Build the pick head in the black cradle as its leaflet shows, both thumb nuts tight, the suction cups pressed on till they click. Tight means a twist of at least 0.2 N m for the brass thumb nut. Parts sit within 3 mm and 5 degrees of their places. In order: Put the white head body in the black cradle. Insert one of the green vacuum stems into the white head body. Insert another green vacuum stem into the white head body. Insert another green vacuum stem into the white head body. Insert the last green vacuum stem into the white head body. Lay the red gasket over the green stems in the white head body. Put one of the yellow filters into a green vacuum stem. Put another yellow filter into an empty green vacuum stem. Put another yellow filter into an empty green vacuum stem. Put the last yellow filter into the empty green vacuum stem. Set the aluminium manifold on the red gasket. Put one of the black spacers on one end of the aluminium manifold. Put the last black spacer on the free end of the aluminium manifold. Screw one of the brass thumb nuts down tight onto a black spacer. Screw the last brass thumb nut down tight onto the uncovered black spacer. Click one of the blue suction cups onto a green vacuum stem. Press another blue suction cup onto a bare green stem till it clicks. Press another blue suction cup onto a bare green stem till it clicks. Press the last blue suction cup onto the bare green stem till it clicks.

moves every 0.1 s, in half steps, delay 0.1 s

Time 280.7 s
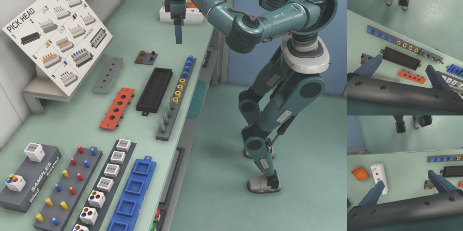C544 R524635588499600499495499400110e551608651 L501641496504600500492500400110e541610439

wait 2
Re506490505
R500500500500528500500e515464508
R502500500500572500500e531434513
R502498500500602500500e537420510
R500498500500610500500
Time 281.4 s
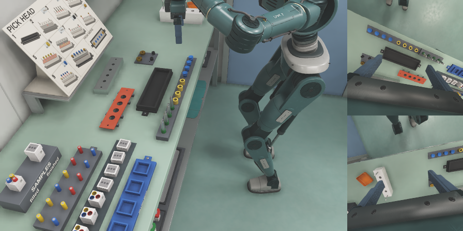C544 R524635588499600500472499404110e554601652 L501641496504600500492500400110e541610439

R498500500500610500500e516470502
R498502500500612500500
R500500500500612502500
R502500500500612502500e512480501
R500500500500610500500
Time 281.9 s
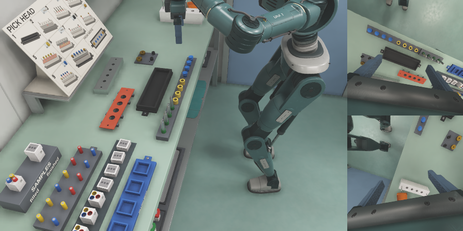C544 R524635588498600501403499474110e559591653 L501641496504600500492500400110e541610439

R500498500500612500500
R500500500500610500500e512478497
R500500500500610500500
R500482502500582500500
R500458504500540500500
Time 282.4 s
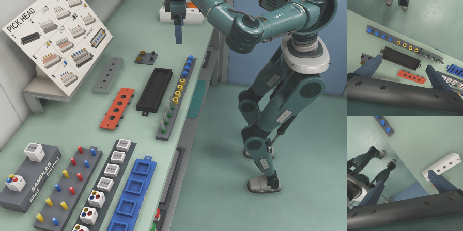C544 R524635588500600502420499560110e562586652 L501641496504600500492500400110e541610439

R492466519500518502500
R484500541500520500468
R476536562500528500500
R471558573500532500500
R468566575500532500500e523534536
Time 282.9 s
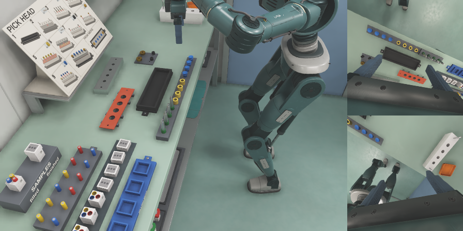C544 R521632596501600502450499587097e565586656 L501641496504600500492500400110e541610439

R467568573500532500500
R467566571500534500500
R465568573500534500500
R466568575502532502500
R469566571502532502500
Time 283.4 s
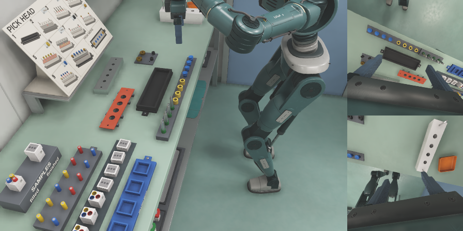C544 R512650616502600501479499598078e570596664 L501641496504600500492500400110e541610439

R469566571500534500500
R471568573500534500500
R471568573502532500500e503522508
R469566569502532502500e498520504
R475564552500526502500e496520502
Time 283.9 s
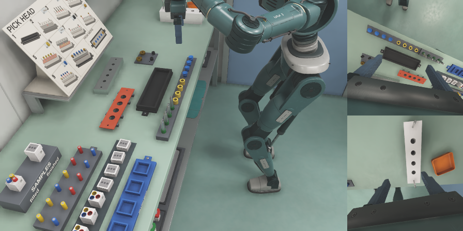C544 R504668635502600501510499600078e571604667 L501641496504600500492500400110e541610439

R487568533500516500500
R495562514
R500552504
R500532500
R500514500
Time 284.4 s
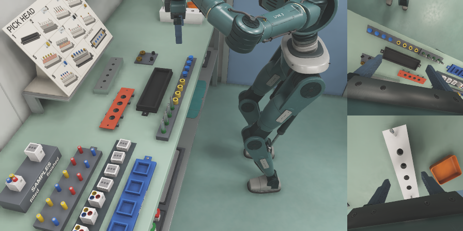C544 R500684643502600501522499597078e569610667 L501641496504600500492500400110e541610439

hold
hold
R500502500
R500518500
R500538500
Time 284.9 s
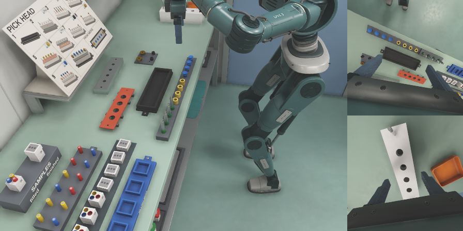C544 R500687643502600501522499598078e569610667 L501641496504600500492500400110e541610439

R500550502
R500550502
R500544500
R500538498
R500524498
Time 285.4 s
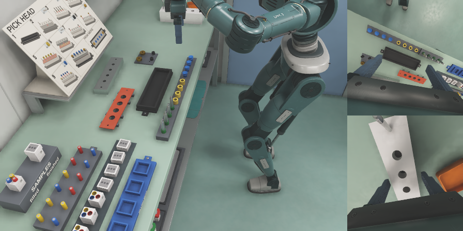C544 R501699643502600501522499598078e567615666 L501641496504600500492500400110e541610439

hold
hold
R500498500500500500469
hold
hold
hold
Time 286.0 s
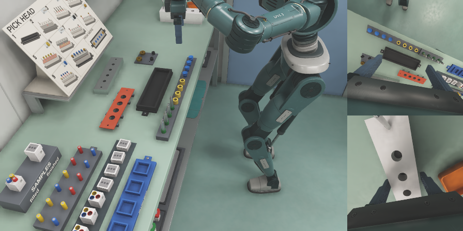C544 R500701643502600501522499598068e566616666 L501641496504600500492500400110e541610439

hold
hold
R500496500
R502476502
R508454503500498500500
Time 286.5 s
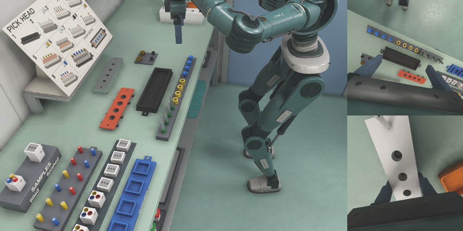C544 R501701643502600501522499598058e566616666 L501641496504600500492500400110e541610439

R520442500500488502500
R538442498500478502500e542474522
R553456497500470500500
R557464496500466500500
R562474498500466500500
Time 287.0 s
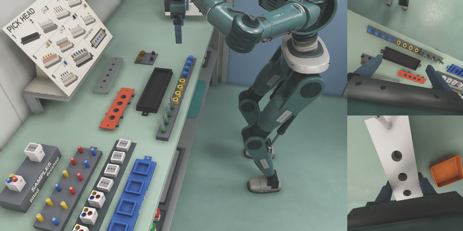C544 R510690643501600501504499600058e575611671 L501641496504600500492500400110e541610439

R562474500500466500500
R564478500500464500500
R562478500500464500500
R562478498500466498500
R563474494500466500500
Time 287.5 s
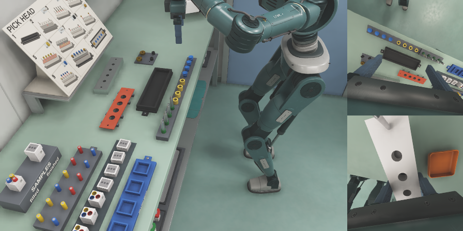C544 R526685644501600502472498596058e591613677 L501641496505600500492500400110e541610439

R563472494500464500500
R563472496500464500500
R562474500500466498500
R560478500500468498500
R546486501500474500500
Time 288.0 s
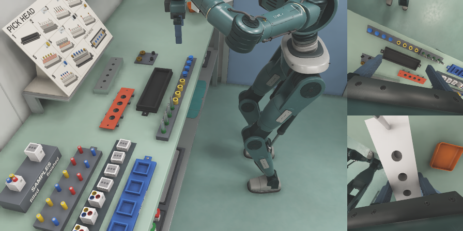C544 R543680643500600502442498582058e607618679 L501641496505600500492500400110e541610439

R530492499500480500500
R518500500
R512506499
R506504499
R502498498
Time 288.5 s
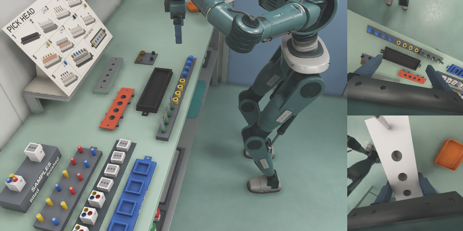C544 R549681643500600502433499574058e615621679 L501641496504600500492500400110e541610439

hold
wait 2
B501502502
B502505505
B504509509
B506513513
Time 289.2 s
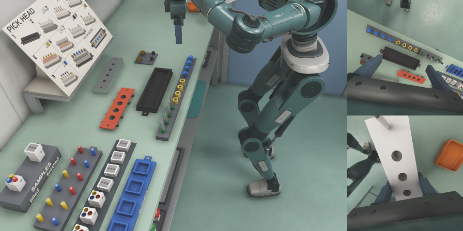C544 R548681642500600502433499574058e614621678 L501641495504600500492500400110e542610438

B508517517
B510520520
B511523523
B512527526
B513530529
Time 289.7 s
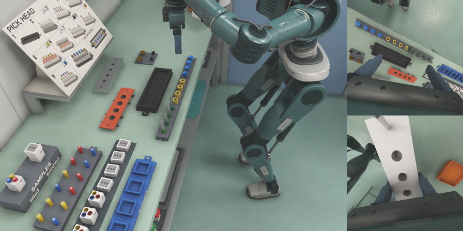C544 R539681630500600502429499570058e600621669 L500641481504600500498500400110e544610424

B514532531
B515534533
B516536535
B516538537
B517539539
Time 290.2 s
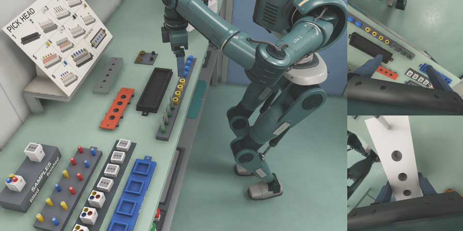C544 R520681601500600502420499560058e577621649 L499641448504600500511500401110e550610399

B517540540
B517540539
B517540539
B518540540
B518539539
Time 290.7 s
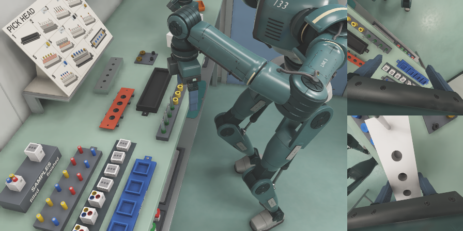C544 R502681566500600502412499548058e553621621 L505641411504600501525500403110e562610370

B517538537
B516538536
B515536535
B515533533
B514530530
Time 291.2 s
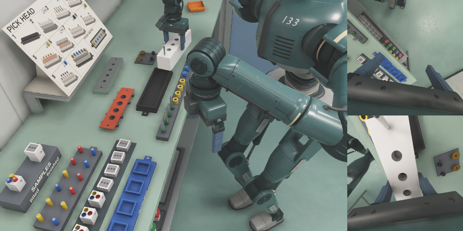C544 R491681529499600502407499536058e533621591 L515641377504600502538500407110e576610344

B512528527
B511525525
B510522522
B509519519
B507515515
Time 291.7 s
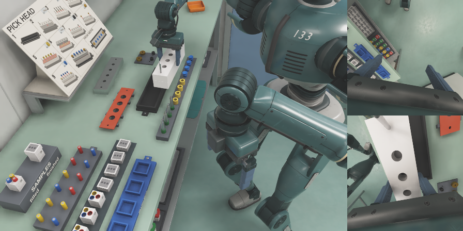C544 R486681503499600502404499526058e521621569 L524641353504600502547500412110e589610327

B505511511
B503507507
hold
hold
hold
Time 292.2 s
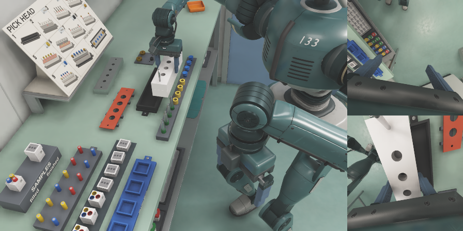C544 R485681493499600502403499523058e518621560 L529641345504600502550500413110e594610321

hold
hold
hold
hold
R481504506
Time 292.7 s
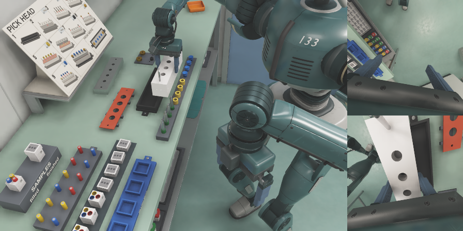C544 R485681493499600502403499523058e518621560 L528641345504600502550500413110e594610321

R461514510
R444524513
R441526512
R455524512
R473518507
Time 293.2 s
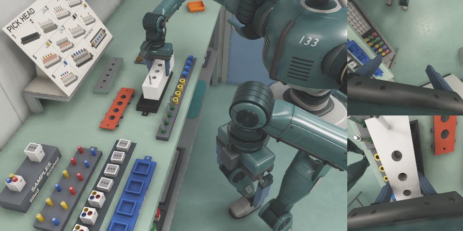C544 R474687496499600502403499523058e515620558 L528641345504600502550500413110e594610321

R490512503
R494510501
hold
R500498500
hold
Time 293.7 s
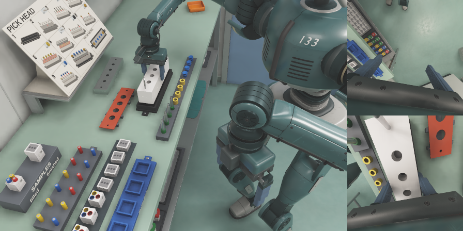C544 R470692497499600502403499523058e513620557 L528641345504600502550500413110e594610321

hold
hold
hold
R502490498
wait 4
R500496500500498500500
R500500502
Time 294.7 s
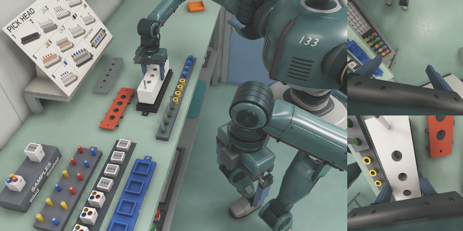C544 R470692497499600502403499523058e513620557 L528641345504600502550500413110e594610321

R500504502
R502504500
R502502500
R500502500
R500502500
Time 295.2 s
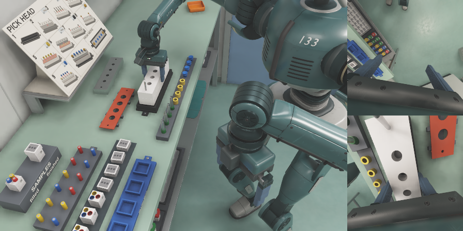C544 R470694497499600502402499522058e513620557 L528641345504600502550500413110e594610321

R500500498
R502502498
R500504500
R500504500
R500502500
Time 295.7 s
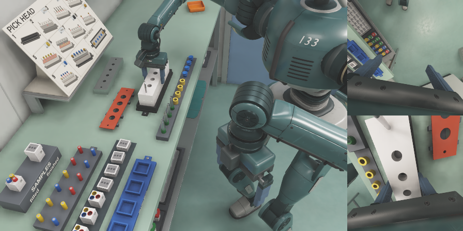C544 R470697497499600502402499522058e512620556 L528641345504600502550500413110e594610321

R502502500
R502502500
hold
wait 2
R500494500
hold
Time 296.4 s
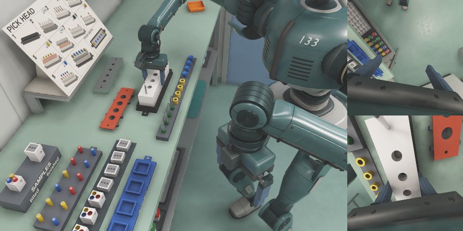C544 R470699497499600502402499522058e512620556 L528641345504600502550500413110e594610321

hold
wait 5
R502500500500500500514
R502500500500500500512
R502500500
hold
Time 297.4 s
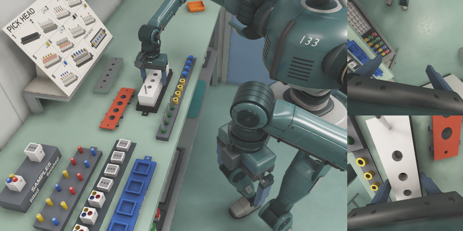C544 R470698497499600502402499522070e512620556 L529641345504600502550500413110e594610321

R500496500
R500474502
R498448502
R500422502
R503410492
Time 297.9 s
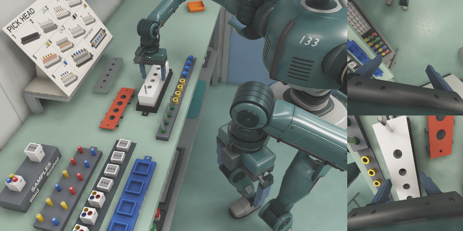C544 R470691497499600502403499522070e513620557 L529641345504600502550500413110e594610321

R508422459
R512448421500500500460
R516476399500500500460
R519494393500500498460e432464433
R518500397e435468427
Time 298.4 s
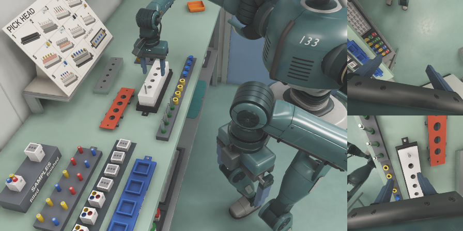C544 R473677481499600502403499522054e505616551 L529641345504600502550500413110e594610321

R516498399e441472424
R518502397e446478420
R518502397e450480413
R518500401e458482413
R517502405
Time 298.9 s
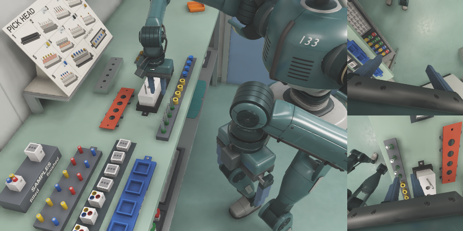C544 R478677454500600502403499522028e490609529 L529641345504600502550500413110e594610321

R514516415
R511530431
R504538458
R502538482
R500524496
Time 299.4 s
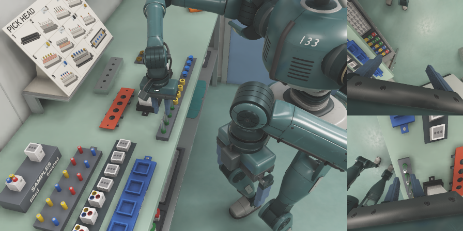C544 R480683436500600502403499522028e483609510 L529641345504600502550500413110e594610321

hold
hold
R500502500
R498514496
R497528494
R497540494
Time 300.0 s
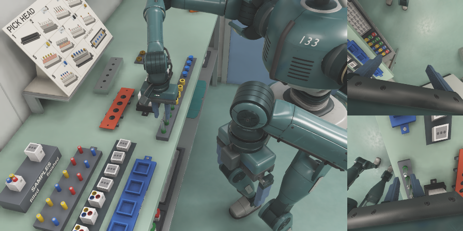C544 R480687435500600502402499522028e482611509 L529641345504600502550500413110e594610321

R498544496
R498538500
R500528500
R500514500
hold
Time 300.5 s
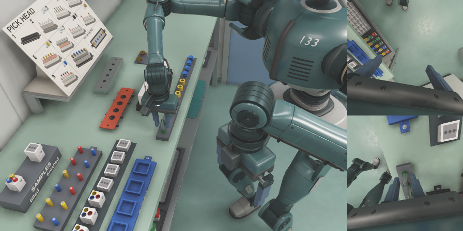C544 R480696435500600502402499522028e481615506 L529641345504600502550500413110e594610321

hold
R500500500500500500472
hold
hold
hold
hold
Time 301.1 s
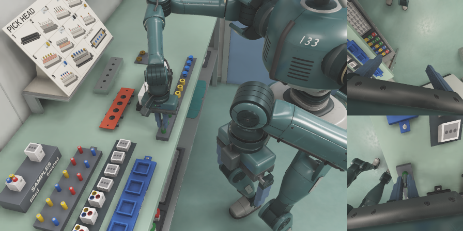C544 R480696435500600502402499522012e481615506 L529641345504600502550500413110e594610321

hold
R500494500
R500472498e502478502
R498444496
R498416498
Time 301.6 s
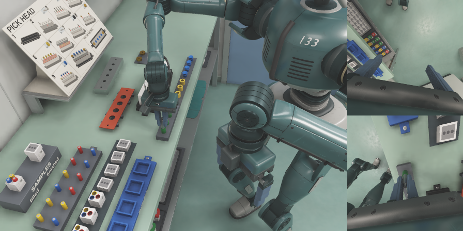C544 R480693435499600502403499522010e481614506 L529641345504600502550500413110e594610321

R499404508
R495424546
R492456586
R491486608500500500500
R493498612
